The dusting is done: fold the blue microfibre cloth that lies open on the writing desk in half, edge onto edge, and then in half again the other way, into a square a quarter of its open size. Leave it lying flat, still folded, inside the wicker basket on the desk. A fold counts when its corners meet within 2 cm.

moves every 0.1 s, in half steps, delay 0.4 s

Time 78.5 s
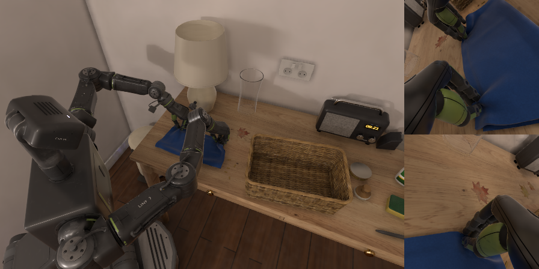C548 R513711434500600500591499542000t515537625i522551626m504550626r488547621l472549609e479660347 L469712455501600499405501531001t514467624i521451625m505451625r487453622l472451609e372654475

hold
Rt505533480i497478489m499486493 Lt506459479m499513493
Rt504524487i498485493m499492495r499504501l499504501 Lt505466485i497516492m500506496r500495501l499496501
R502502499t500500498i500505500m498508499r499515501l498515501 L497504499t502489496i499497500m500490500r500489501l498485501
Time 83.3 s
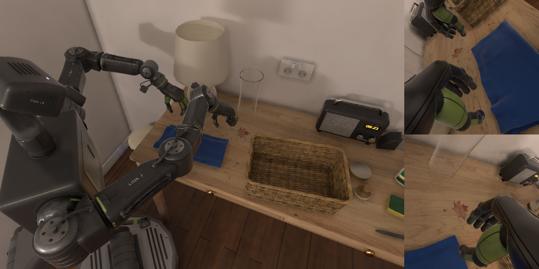C548 R517686436500600500591500542039t515520624i521574625m504574625r487574622l473576609e476635350 L465687456501600499405502530038t514480625i521427625m504427625r487426622l472424609e367629474

R491510474500484500500 L495508483500466509500
R489510474500484500500 L495510483500464509500
R489510474500484500500 L494510481499464507500
R491510474500484500500 L491510480501466506500
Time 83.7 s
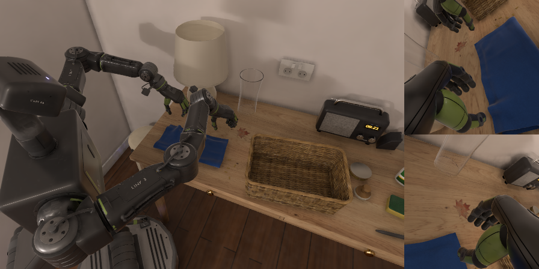C548 R516688432501600501587499550048t515515624i521578625m504578625r487578622l473581609e482636343 L464688454498600499401498513047t515484625i521422625m504422625r487422622l473419609e368629474

R491510474501482502500 L490510478501466506500
R491510474503484501500 L491510475499464507500
R490510472502484499500 L491510475499464507500
R490512472500484500500 L490510476501464506500
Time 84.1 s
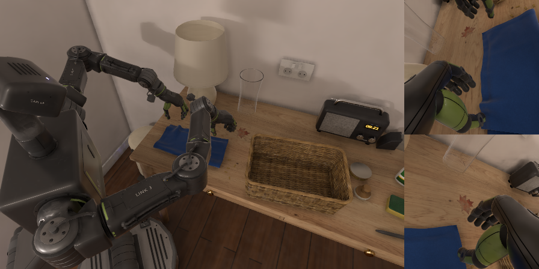C548 R514691427501600501580498560048t515515624i521578625m504579625r487578622l473581609e488637335 L463691451493600497401493487048t515484625i521422625m504422625r487422622l473419609e370628475

R490512472500484500500 L490510476501466506500
R490510472500484500500 L489510474501466506500
R490510472500484500500 L486512473503466503500
R490512472500484500500 L485512472505466498500
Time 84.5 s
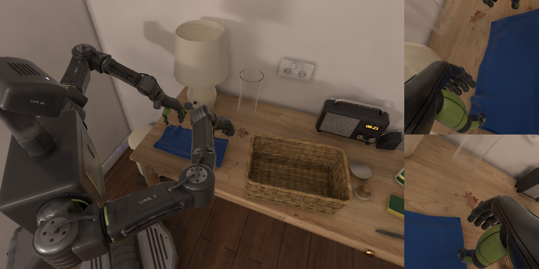C548 R512694422501600502572498570048t515515624i521578625m504579625r487578622l473581609e492639327 L461694446490599495408489461048t515484625i521422625m504422625r487422622l473419609e376626475

R489512470502484499500 L482512469507466495500
R489510470502484499500 L481512467508466494500
R489512470500484500500 L480512465508464494500
R489512470500484500500 L480512465507464495500
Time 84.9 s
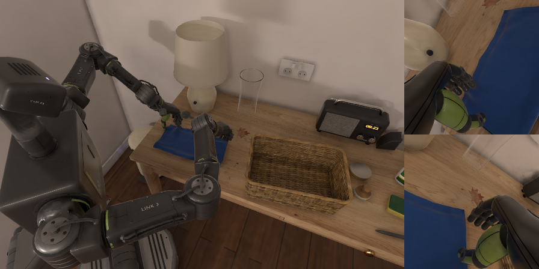C548 R510697416501600502563498578048t515515624i521578625m504579625r487578622l473581609e495640320 L458697440490599494421489439048t515484625i521422625m504422625r487422622l473419609e385625475

R488512468500484500500 L478514464507466495500
R488512468500484500500 L477514462508466494500
R489512470501484502500 L477512462508468494500
R491510474501486502500 L480510465507472497500e575510471
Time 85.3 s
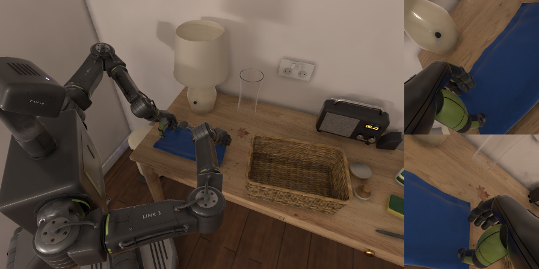C548 R507700410502600503553497585048t515515624i521578625m504579625r487578622l473581609e497642312 L455700434496600497439496421048t515484625i521422625m504422625r487422622l473419609e397626473

R493506479500490500500 L484508474505478498500e559504474
R494504485500494500500 L488504483504486498500e536504482
R494502492500496500500 L491502491502492499500
hold
